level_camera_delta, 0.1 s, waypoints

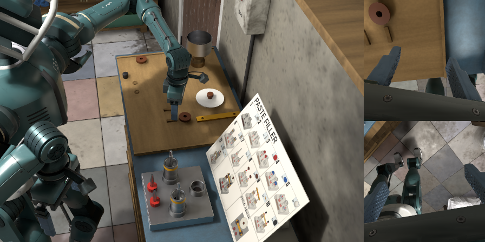R -227 838 567, 0 100 0, -30 0 -95, 110. L 15 1069 1125, -1 100 0, -16 0 -99, 66. Base. Camera 1227, 2 71 71, 100 -3 0

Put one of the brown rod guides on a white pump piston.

R500501500 L530547585500501499500 B501500500
